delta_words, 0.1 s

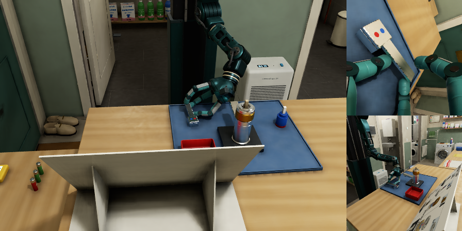R 64 627 926, -85 48 -19, -42 -44 79, 38, tips 0 -31 152, 22 13 152, -23 13 153. Base. Camera 1546, 0 58 81, 100 0 0

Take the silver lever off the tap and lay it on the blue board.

R right 7 up 2 away 2 tipaway 0 close 2t500502500i499500500m501499499
